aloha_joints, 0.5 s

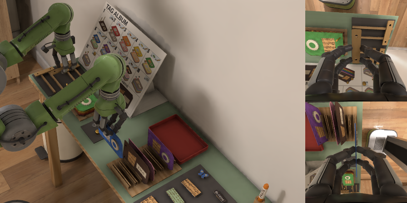R joints -4 -34 84 61 122 145 -58, 439 -173 197, 0 -1 -100, -100 -7 0, 0, tips 18 -6 145, 18 6 146, -18 6 146, -18 -6 146. L joints 12 2 22 86 55 -142 -41, 477 281 101, 0 0 -100, -9 100 0, 15, tips 18 15 146, 18 -16 146, -18 -15 146, -18 15 146. Torso joints 789. Base. Camera -11 -1001 1239, 43 58 -70, 84 -53 8
[0.203, 0.032, 0.381, 1.508, 0.966, -2.484, -0.712, 0.12, 0.018, 0.015, 0.146, 0.018, -0.016, 0.146, -0.018, -0.015, 0.146, -0.018, 0.015, 0.146, -0.073, -0.586, 1.473, 1.057, 2.129, 2.524, -1.007, 0.00, 0.018, -0.006, 0.145, 0.018, 0.006, 0.146, -0.018, 0.006, 0.146, -0.018, -0.006, 0.146, 0.789, 0.000, 0.000, 0.000]

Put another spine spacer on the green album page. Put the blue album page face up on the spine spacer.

[0.065, 0.093, 0.350, 1.431, 0.908, -2.394, -0.662, 0.00, 0.018, 0.003, 0.141, 0.018, 0.002, 0.138, -0.018, 0.003, 0.138, -0.018, -0.003, 0.138, -0.147, -0.570, 1.457, 1.060, 2.122, 2.542, -0.944, 0.00, 0.019, 0.005, 0.140, 0.018, -0.011, 0.136, -0.018, -0.012, 0.136, -0.018, 0.012, 0.136, 0.789, 0.000, 0.000, 0.000]
